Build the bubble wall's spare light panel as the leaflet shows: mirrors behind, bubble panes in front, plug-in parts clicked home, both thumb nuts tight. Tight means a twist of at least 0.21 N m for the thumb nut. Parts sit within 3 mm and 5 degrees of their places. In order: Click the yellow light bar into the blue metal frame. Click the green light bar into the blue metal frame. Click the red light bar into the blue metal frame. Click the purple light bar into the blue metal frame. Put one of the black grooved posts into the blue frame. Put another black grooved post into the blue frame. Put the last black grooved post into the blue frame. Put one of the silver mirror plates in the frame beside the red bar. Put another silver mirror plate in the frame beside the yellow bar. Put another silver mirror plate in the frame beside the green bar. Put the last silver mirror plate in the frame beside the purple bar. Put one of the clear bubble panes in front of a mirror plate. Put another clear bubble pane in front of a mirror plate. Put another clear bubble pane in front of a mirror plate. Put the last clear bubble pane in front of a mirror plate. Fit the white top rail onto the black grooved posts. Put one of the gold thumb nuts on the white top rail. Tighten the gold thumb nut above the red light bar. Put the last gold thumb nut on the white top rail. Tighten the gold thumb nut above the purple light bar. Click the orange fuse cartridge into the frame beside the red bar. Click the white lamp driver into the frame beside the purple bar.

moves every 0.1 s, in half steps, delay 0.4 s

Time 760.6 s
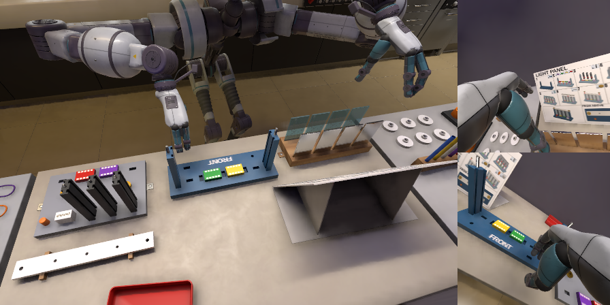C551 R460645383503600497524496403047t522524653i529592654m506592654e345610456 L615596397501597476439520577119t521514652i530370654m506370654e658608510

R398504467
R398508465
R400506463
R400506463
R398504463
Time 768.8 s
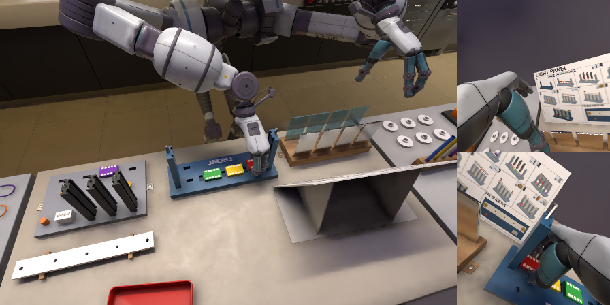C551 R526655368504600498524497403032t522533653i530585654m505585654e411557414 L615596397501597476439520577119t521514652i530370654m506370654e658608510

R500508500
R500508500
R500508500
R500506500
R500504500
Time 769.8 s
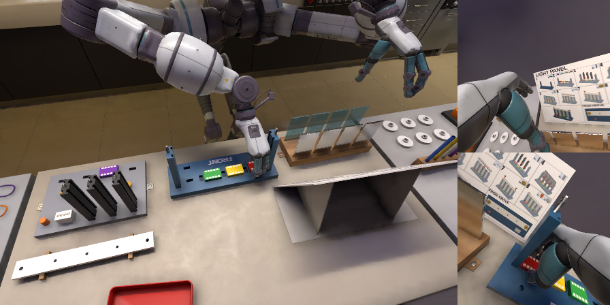C551 R526659369504600497525496403032t522533653i530585654m505585654e412559413 L615596397501597476439520577119t521514652i530370654m506370654e658608510

R502510500e492526490
R500512500e492526490
R500516500e496518492
R500520500
R500524500
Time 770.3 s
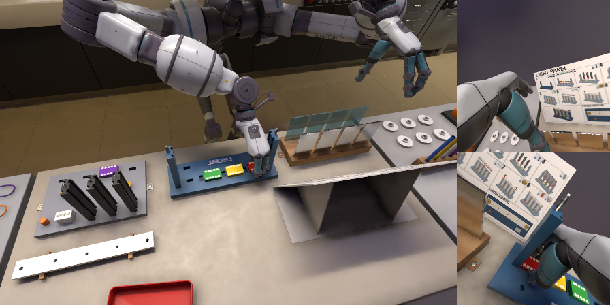C551 R527659369504600497525496403032t522533653i530585654m506585654e411562411 L615596397501597476439520577119t521514652i530370654m506370654e658608510

R500528500m500490497
R500530500
hold
hold
hold
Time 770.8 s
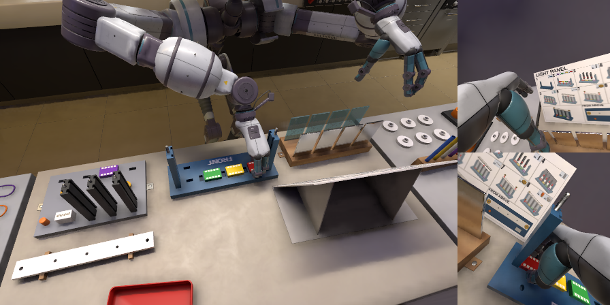C551 R526659369504600498525497403032t522533653i530585654m506585654e410564411 L615595398501597476439520577119t521514652i530370654m506370654e658608510

hold
R500520500t502520495i500488497m501492498
R502512502t501515497i500491498m501494499
R502504502t501512498i500493499m501495499
R500500502t501510498i500495499m500495499
R500496502t501508498i500496499m500496499
R500494500t500507498i500496499
R500492500500500500500t500506499i500497499m500496499
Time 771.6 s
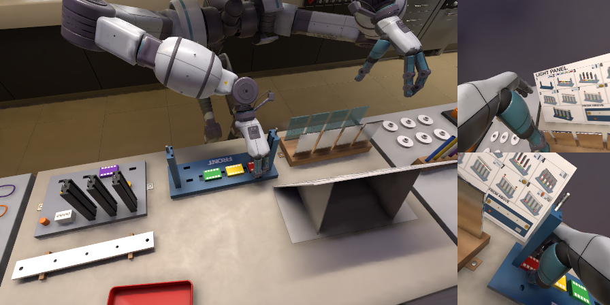C551 R526659369504600498525497403032t522533653i530585654m506586654e410563411 L615596397501597476439520577119t521514652i530370654m506370654e658608510

Rt500506499
R500492502t500505499m500497499
Ri500497500
hold
Ri500498500
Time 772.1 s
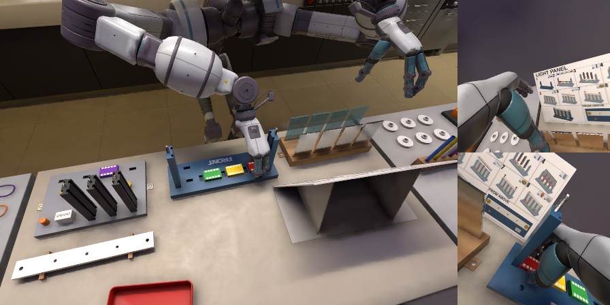C551 R526659369504600498525497403034t522532653i530586654m506586655e410563411 L615596397501597476439520577119t521514652i530370654m506370654e658608510

Rt500504499
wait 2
Rt500502500i500499500m500498500
Rt500500501i500499500m500499500
Rt500499500i500501500m500501500
R500500500
Rt500499500i500501500m500501500
Rt500498500i500502500m500501500
Rt500495500i500505500m500505500
Rt500494500i500504500
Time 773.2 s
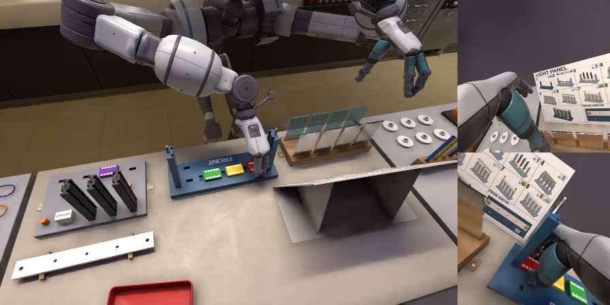C551 R526658369504600498525497403035t521532653i530587655m505588655e410563411 L615596397501597476439520577119t521514652i530370654m506370654e658608510

Ri500502500m500502499
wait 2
Rt500499500
R500494500
R498484500
R484474504
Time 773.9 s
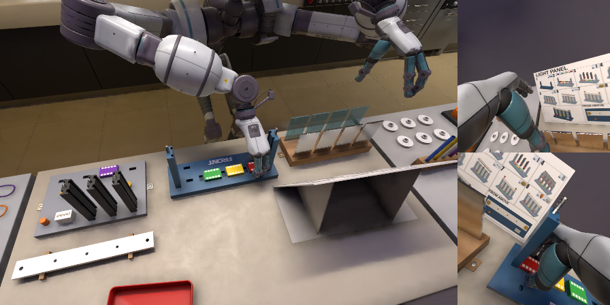C551 R526658369504600498525497403046t521525653i530592655m505591654e410562411 L615596397501597476439520577119t521514652i530370654m506370654e658608510

R462464509500500502500
R438462517500502502500
R422466523500502504500
R414472527e411516545
R410478529e403528549
R408484531500500502500e403536553
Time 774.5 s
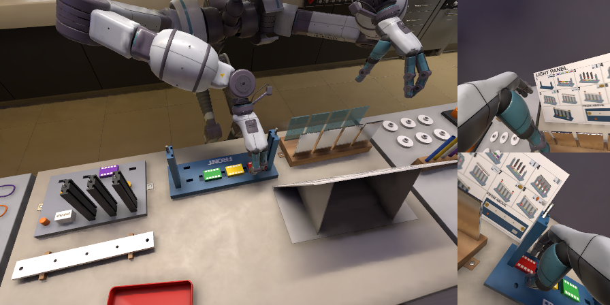C551 R523653370503600497525497403047t521525653i530592655m505591654e405561414 L616596397501597476439520577119t521514652i530370654m506370654e658608510

R408490531e407546555
R410494533e409558559
R410496531502502502500e411568561
R408498525502502504500e415582563
R404498515
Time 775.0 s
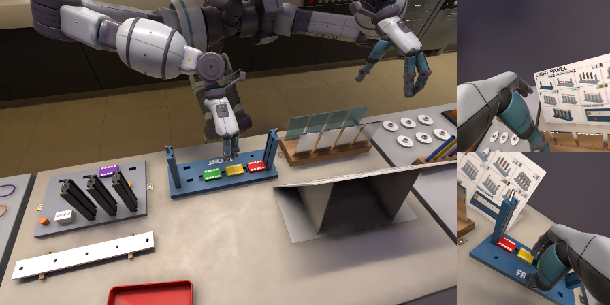C551 R497645378502600496524496403047t521524653i530592655m505591654e375569430 L615596397501597476439520577119t521514652i530370654m506370654e658608510

R400502503500500506500
R398502489500500508500
R400500481500500508500
R402496477500500508500
R402496475500500508500e475592548
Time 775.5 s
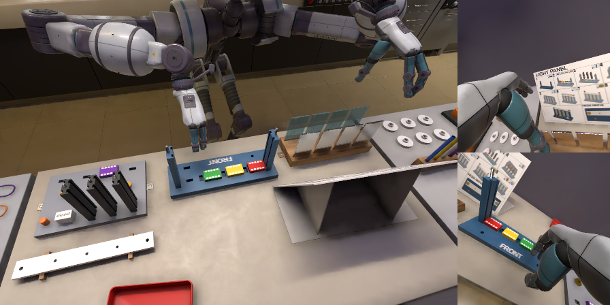C551 R474644384501600496524496403047t521524653i530592655m505591654e355588445 L615596397501597476439520577119t521514652i530370654m506370654e658609510

R402500471
R404504469500502506500
R404504467
R406504463500500504500
R405506461
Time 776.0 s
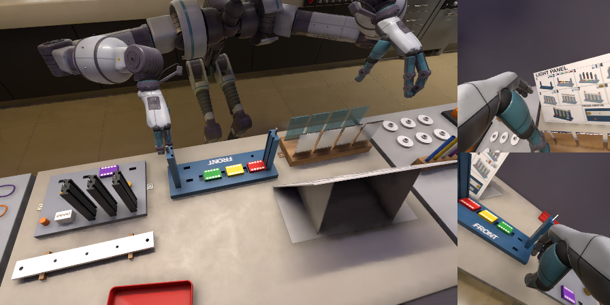C551 R445643379495600495524497403047t521524653i530592655m505592654e343622463 L615596397501597476439520577119t521514652i530370654m506370654e658608510

R408514463e498540530
R416524465
R430534473
R448542481
R468544490
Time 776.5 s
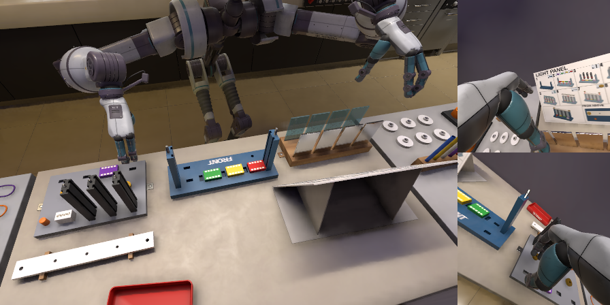C551 R421644370493600496524497403047t521524653i530592655m505592654e342636470 L615596397501597476439520577119t521514652i530370654m506370654e658608510

R486542498
R498534502
R502526502
R502518500
R502510498
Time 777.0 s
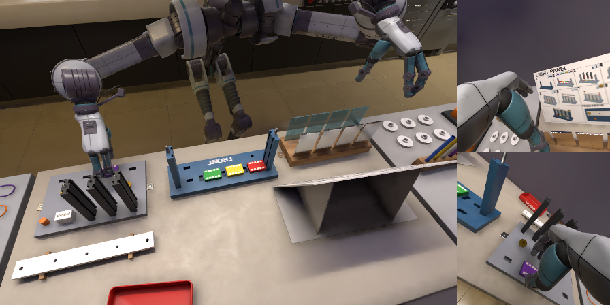C551 R404655363493600496524498403047t521524653i530592655m505592654e342647478 L615596397501597476439520577119t521514652i530370654m506370654e658608510

R502504498
R500502500
hold
hold
Rt500502500i500497500m500499500
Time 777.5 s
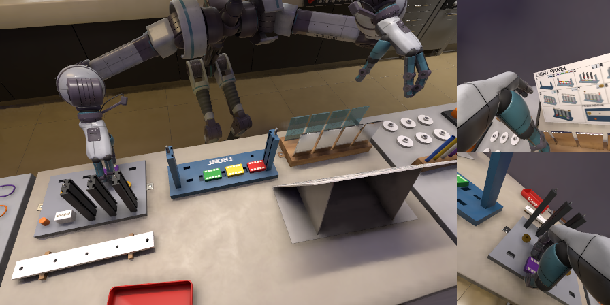C551 R404660363493600496524497403047t521524653i530592655m505592654e342648479 L615596397501597476439520577119t521514652i530370654m506370654e658608510

Rt500505500i500494500m500495500
Rt500505500i500494500
Rt500505500i500494500m500495500
Rt500504500i500494500m500495500
Rt500499500i500499500m500495500
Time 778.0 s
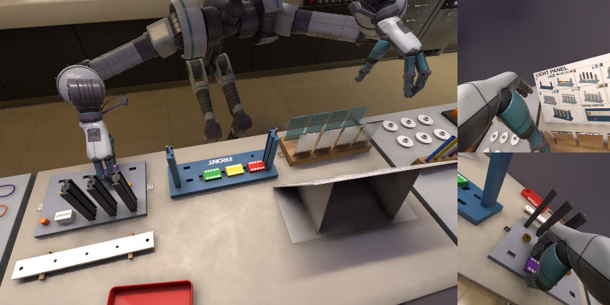C551 R404660364493600495524497403042t521526653i530589655m505590654e342649479 L615596397501597476439520577119t521514652i530370654m506370654e658608510

Rt500504499i500495499m500499500
Rt501516497i500489497m500497499
Rt502526493i500483495m501494497
Rt503529492i500481494m501492497
Ri499480494m501490497
Rt503528492m500490497
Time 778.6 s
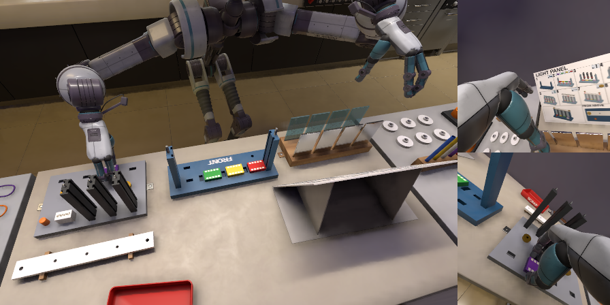C551 R404660363493600495524497403035t521529653i530584655m505584655e342649479 L615596397501597476439520577119t521514652i530370654m506370654e658608510

R502496500
R502492498m500491497
R500486498
R498482500
R500478502
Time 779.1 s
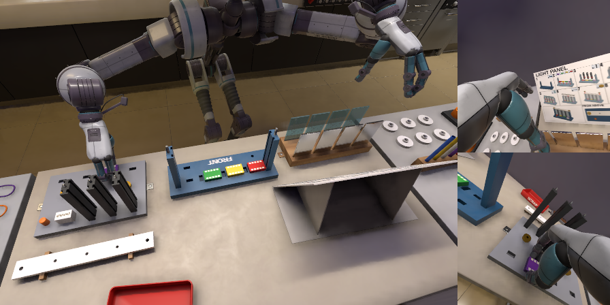C551 R404660364493600495524497403032t521531653i530583655m506584654e342649479 L615596397501597476439520577119t521514652i530370654m506370654e658608510

R504478506
R514476512
R528474516
R546470525
R562468533
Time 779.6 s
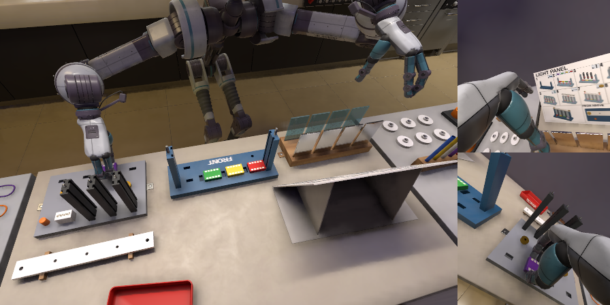C551 R404656363493600495524497403032t521531653i529583655m506584654e342647478 L615596397501597476439520577119t521514652i530370654m506370654e658608510

R572472535
R576480535500500500500e496454476
R580488533
R584492531
R586492527
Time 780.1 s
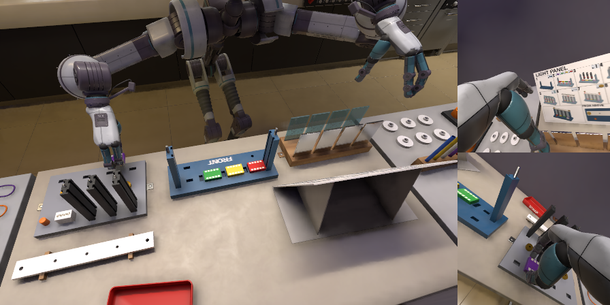C551 R416648370492600495524497403032t521531653i529583655m506584654e342641473 L615596397501597476439520577119t521514652i530370654m506370654e658608510

R588494525
R590498521
R590500517
R588500517
R586500517
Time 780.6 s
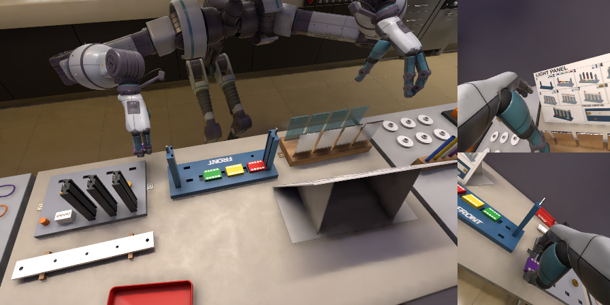C551 R436645378492600495524497403032t521531653i529583655m506584654e342628466 L615596397501597476439520577119t521514652i530370654m506370654e658608510

R582500509
R574500499
R562502479e553426453
R551502459e549444457
R535506444e543460463
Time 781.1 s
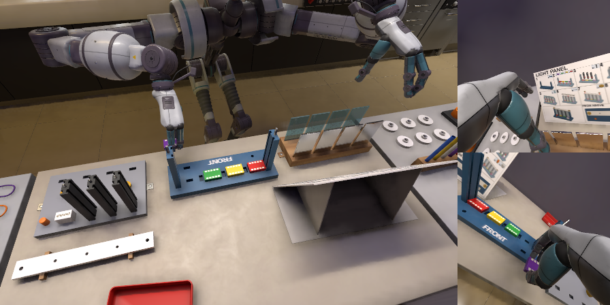C551 R460645383492600495524497403032t521531653i529583655m506584654e349598451 L615596397501597476439520577119t521514652i530370654m506370654e658608510

R523506438
R513510438
R505512438
R499516440t504529491
R495516446
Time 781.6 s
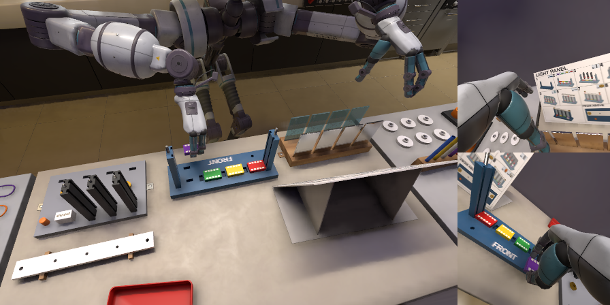C551 R476646376492600496524498403032t521531653i529583655m506583654e363578438 L615596397501597476439520577119t521514652i530370654m506370654e658608510

R491518458
R488518468
R488516482
R488512492
R490508498
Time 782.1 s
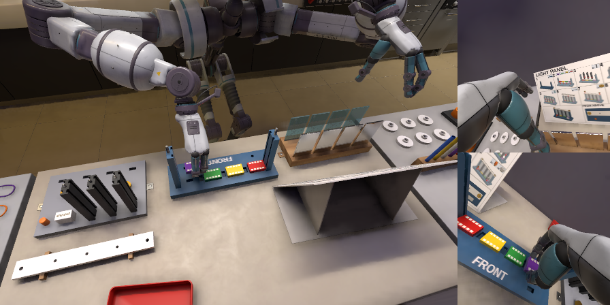C551 R478650361492600496524498403031t521531653i529583655m506584654e370574433 L615596397501597476439520577119t521514652i530370654m506370654e658608510

R494506500
R498504500
R500502500
hold
hold
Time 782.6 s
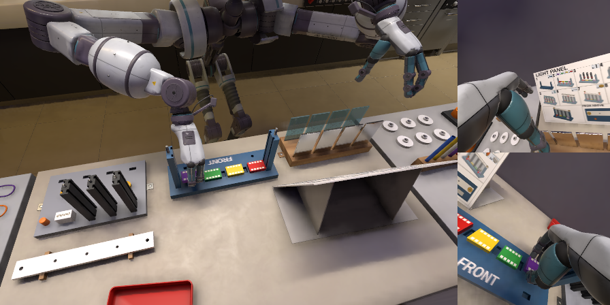C551 R475654356493600495524497403031t521531653i529583655m506584654e369576432 L615596397501597476439520577119t521514652i530370654m506370654e658608510

hold
R496502498
R492504498498500500500
R494506498
R498508500
R500510500
R500510500
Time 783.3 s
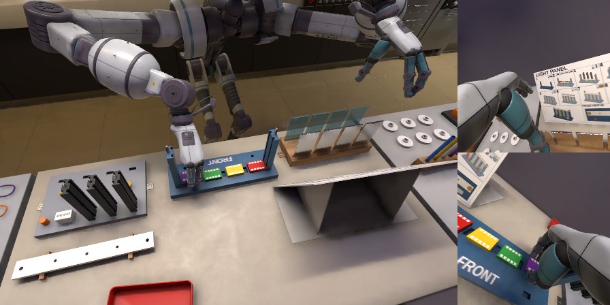C551 R474655356493600495524497403031t521531653i529583655m506584654e369577433 L615596397501597476439520577119t521514652i530370654m506370654e658608510

R500508498
R500506498
R500506498
hold
hold
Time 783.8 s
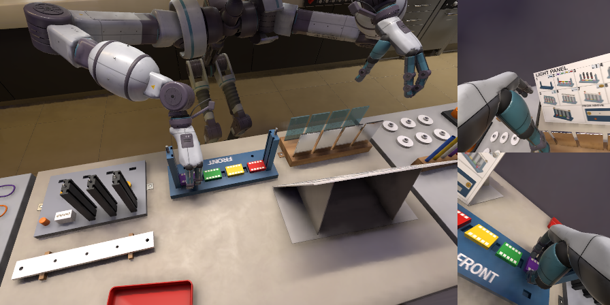C551 R474657356493600494524496403031t522531653i529583655m506583654e368578433 L615596397501597476439520577119t521514652i530370654m506370654e658608510

hold
R500506498
R500510498
R500512498
R500512496
R500514496
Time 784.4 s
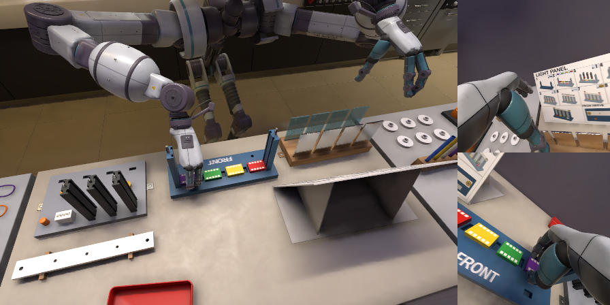C551 R474658356493600494524496403031t522531653i529583655m506583654e369578432 L615596397501597476439520577119t521514652i530370654m506370654e658608510

R498518496
R498522496
R500526496
hold
hold
